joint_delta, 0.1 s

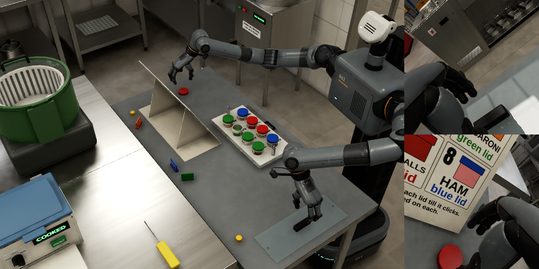R joints 29 58 8 70 53 -76 -4, 611 -615 84, 0 1 -100, 99 -16 0, 63, tips 16 7 124, 27 86 125, 6 87 125, -13 40 67. L joints 99 69 -102 89 -97 100 -47, 549 308 85, 1 0 -100, 14 -99 0, 50, tips 16 -13 123, 27 -80 125, 6 -80 125, -13 -40 66. Torso joints 581. Base. Camera 1240 1019 1349, -29 -67 -68, -90 43 -3

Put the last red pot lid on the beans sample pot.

R478479496489486542495501t500500500i500500500m500500500r500500500 L500501500500500500500501t500500500i500500500m500500500r500500499 B500500500
